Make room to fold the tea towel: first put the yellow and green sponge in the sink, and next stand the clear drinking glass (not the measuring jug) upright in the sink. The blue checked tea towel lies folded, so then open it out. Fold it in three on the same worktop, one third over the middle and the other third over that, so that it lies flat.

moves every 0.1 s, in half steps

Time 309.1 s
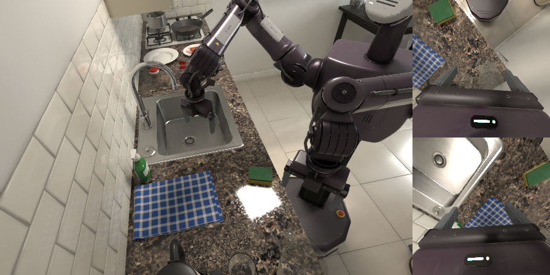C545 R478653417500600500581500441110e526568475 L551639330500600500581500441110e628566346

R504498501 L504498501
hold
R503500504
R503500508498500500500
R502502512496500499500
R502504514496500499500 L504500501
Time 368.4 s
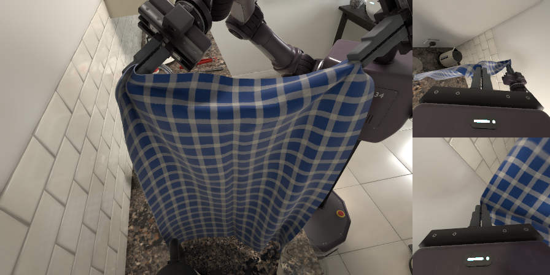C545 R465543328437526427569562463003e523566440 L545543327420540456445421527002e660555343

hold
hold
hold
R504494518 L506494515
R504490534e499496522 L506492531
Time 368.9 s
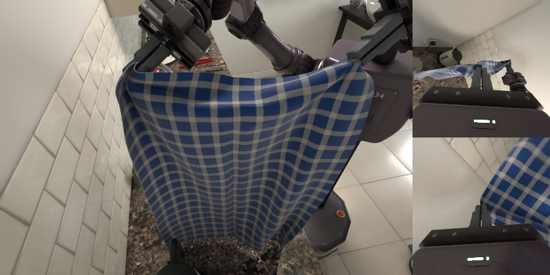C545 R465542330437526427569562463003e523566441 L545542328420540456445421527002e660555343

R503488542 L505490542
R502488542 L508488543
R501490538 L505490540
R502492534 L504492534e495490521
R502492532 L506492531e497488523
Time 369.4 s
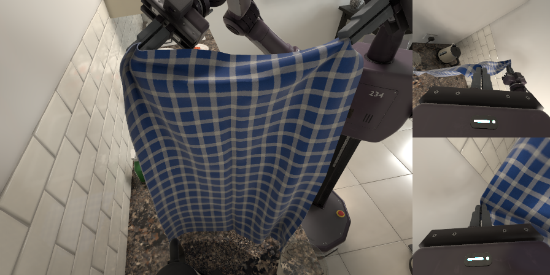C545 R464540341437526427569562463003e522566449 L546540339420540456445421527002e659552349

R504490532 L506492531e499488522
R505492522 L507494523e500492516
R505496509
hold
hold
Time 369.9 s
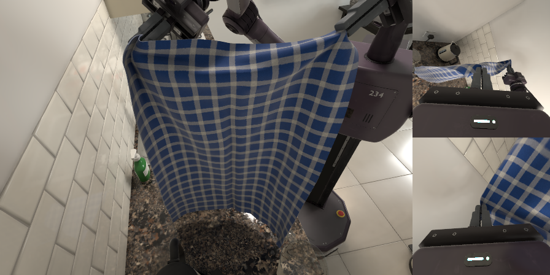C545 R465539345437526427569562463003e521567452 L546539343420540456445421527002e660550352

hold
hold
hold
hold
hold
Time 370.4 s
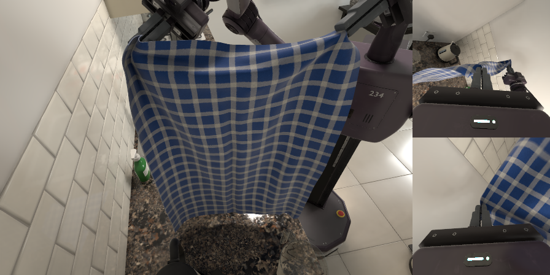C545 R464539345437526427569562463003e521567453 L546539343420540456445421527002e660550352

hold
hold
hold
hold
hold
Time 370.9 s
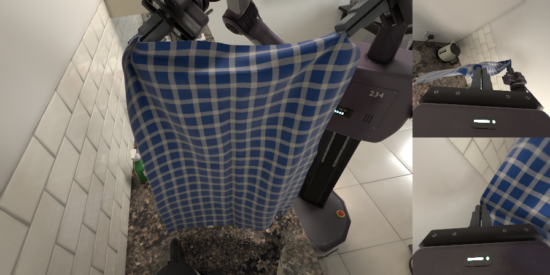C545 R464539344437526427569562463003e521567452 L546539343420540456445421527002e660550352

hold
hold
hold
hold
hold
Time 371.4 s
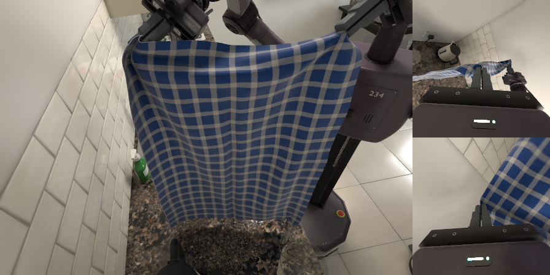C545 R464539345437526427569562463003e521567453 L546539343420540456445421527002e660550352

hold
hold
hold
hold
hold
